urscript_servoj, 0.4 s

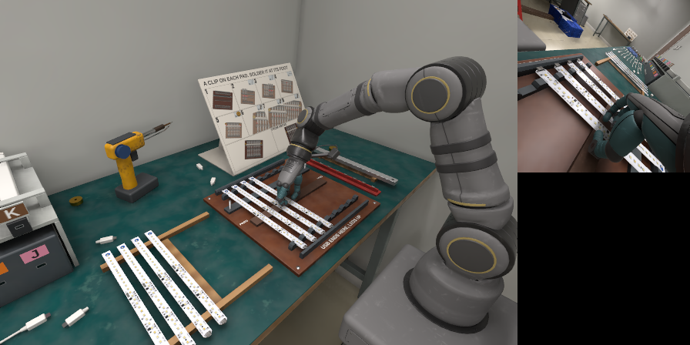R joints -3 22 -11 103 42 73 -117, 429 63 6, -9 0 -100, -4 100 1, 10, tips 15 23 91, 15 55 91, 6 36 56. Torso joints 377. Base. Camera 61 520 450, 62 -59 -52, -68 -74 2
servoj([-0.0565, 0.3862, -0.1906, 1.7895, 0.7346, 1.2816, -2.0423])
rq_move(223)
set_thumb([0.015, 0.023, 0.091])
set_index([0.015, 0.055, 0.091])
set_middle([0.006, 0.036, 0.056])
set_torso([0.377])
set_base([0.000, 0.000, 0.0000])

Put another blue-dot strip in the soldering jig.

servoj([-0.1084, 0.3083, -0.1686, 1.7715, 0.7193, 1.2991, -1.9278])
rq_move(222)
set_thumb([0.015, 0.022, 0.091])
set_index([0.014, 0.056, 0.091])
set_middle([0.006, 0.036, 0.061])
